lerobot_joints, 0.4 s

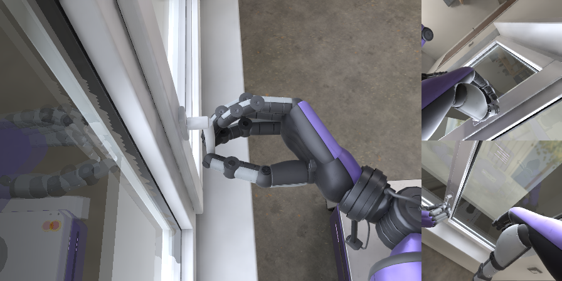R joints 114 48 -54 115 -90 116 -117, 576 -328 1427, 0 0 -100, 100 0 0, 168, tips 26 -18 216, 37 182 218, 7 183 219, -22 184 213, -49 181 180. L joints 94 35 -104 131 -15 -60 12, 762 7 1167, 100 0 0, 0 100 0, 15, tips 26 -63 218, 37 -104 220, 7 -105 219, -22 -103 212, -48 -100 191. Torso joints 452. Camera 731 325 1842, 5 -45 -89, -100 2 -7
{"right_j1.pos": 114.2, "right_j2.pos": 48.3, "right_j3.pos": -53.7, "right_j4.pos": 115.3, "right_j5.pos": -90.0, "right_j6.pos": 116.3, "right_j7.pos": -116.5, "right_grip.pos": 100, "right_thumb_x.pos": 26.2, "right_thumb_y.pos": -18.4, "right_thumb_z.pos": 216.2, "right_index_x.pos": 36.9, "right_index_y.pos": 182.4, "right_index_z.pos": 218.3, "right_middle_x.pos": 6.9, "right_middle_y.pos": 183.1, "right_middle_z.pos": 219.3, "right_ring_x.pos": -21.9, "right_ring_y.pos": 183.8, "right_ring_z.pos": 212.8, "right_little_x.pos": -49.1, "right_little_y.pos": 180.7, "right_little_z.pos": 180.0, "left_j1.pos": 93.7, "left_j2.pos": 35.1, "left_j3.pos": -103.6, "left_j4.pos": 130.9, "left_j5.pos": -14.9, "left_j6.pos": -60.2, "left_j7.pos": 12.0, "left_grip.pos": 9, "left_thumb_x.pos": 26.3, "left_thumb_y.pos": -62.8, "left_thumb_z.pos": 217.9, "left_index_x.pos": 36.6, "left_index_y.pos": -104.2, "left_index_z.pos": 219.8, "left_middle_x.pos": 7.3, "left_middle_y.pos": -104.6, "left_middle_z.pos": 219.3, "left_ring_x.pos": -21.9, "left_ring_y.pos": -103.3, "left_ring_z.pos": 212.4, "left_little_x.pos": -48.1, "left_little_y.pos": -99.8, "left_little_z.pos": 191.0, "t1.pos": 452.4}

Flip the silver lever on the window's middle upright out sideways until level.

{"right_j1.pos": 113.5, "right_j2.pos": 49.0, "right_j3.pos": -53.7, "right_j4.pos": 115.8, "right_j5.pos": -90.1, "right_j6.pos": 115.8, "right_j7.pos": -116.6, "right_grip.pos": 100, "right_thumb_x.pos": 26.1, "right_thumb_y.pos": -18.4, "right_thumb_z.pos": 216.2, "right_index_x.pos": 36.9, "right_index_y.pos": 182.3, "right_index_z.pos": 218.3, "right_middle_x.pos": 6.9, "right_middle_y.pos": 183.1, "right_middle_z.pos": 219.3, "right_ring_x.pos": -22.0, "right_ring_y.pos": 183.8, "right_ring_z.pos": 212.8, "right_little_x.pos": -49.1, "right_little_y.pos": 180.7, "right_little_z.pos": 180.1, "left_j1.pos": 85.1, "left_j2.pos": 31.3, "left_j3.pos": -98.8, "left_j4.pos": 127.5, "left_j5.pos": -25.5, "left_j6.pos": -62.6, "left_j7.pos": 21.1, "left_grip.pos": 0, "left_thumb_x.pos": 29.1, "left_thumb_y.pos": -90.3, "left_thumb_z.pos": 208.0, "left_index_x.pos": 35.6, "left_index_y.pos": -87.7, "left_index_z.pos": 214.4, "left_middle_x.pos": 7.3, "left_middle_y.pos": -95.7, "left_middle_z.pos": 216.1, "left_ring_x.pos": -21.9, "left_ring_y.pos": -100.1, "left_ring_z.pos": 211.4, "left_little_x.pos": -48.1, "left_little_y.pos": -101.8, "left_little_z.pos": 191.0, "t1.pos": 456.9}
